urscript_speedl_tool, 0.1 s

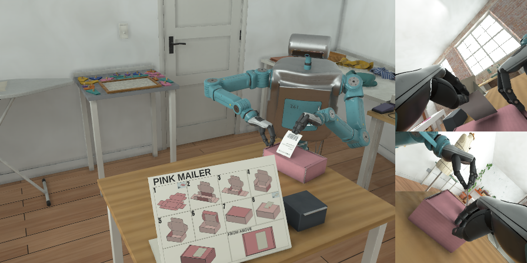R 342 717 1491, 26 91 -33, 57 -42 -71, 8, tips 15 35 125, 21 58 125, 5 59 125. L 442 634 1439, -66 57 -48, 33 80 49, 0, tips 15 -39 124, 22 -47 124, 4 -51 125. Base. Camera 801, 1 41 91, 100 -1 0

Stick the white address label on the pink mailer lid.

speedl(in_tool([0.000, 0.000, 0.000, 0.00, 0.00, 0.00]), a=5) # right
rq_move(234) # right
set_thumb([0.000, 0.000, 0.000]) # right
set_index([0.000, 0.000, 0.000]) # right
set_middle([-0.010, -0.005, 0.005]) # right
speedl(in_tool([-0.013, 0.067, -0.011, 0.00, 0.00, 0.00]), a=5) # left
rq_move(254) # left
set_thumb([0.009, 0.002, 0.001]) # left
set_index([-0.002, -0.005, 0.011]) # left
set_middle([0.000, 0.000, 0.000]) # left
set_base([0.000, 0.000, 0.00])
